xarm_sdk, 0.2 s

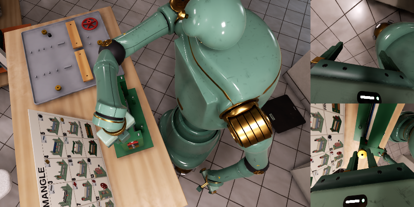R 439 105 1056, 0 0 -100, -91 -42 0, 25. L 75 343 423, 1 0 -100, 0 -100 0, 110. Base. Camera 402 331 1765, -15 -39 -91, -94 35 1
right.set_servo_cartesian([438.7, 105.4, 1055.8, -179.8, -0.1, -65.5])
right.set_gripper_position(196)
left.set_servo_cartesian([74.8, 343.3, 423.2, -179.7, -0.5, 0.0])
left.set_gripper_position(850)
base.move(0.0, 0.0, 0.0)

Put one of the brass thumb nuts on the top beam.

right.set_servo_cartesian([438.7, 105.4, 1049.1, -180.0, -0.5, -65.2])
right.set_gripper_position(0)
left.set_servo_cartesian([74.6, 343.0, 423.5, -179.7, -0.5, 0.0])
base.move(0.1, 0.2, 0.0)
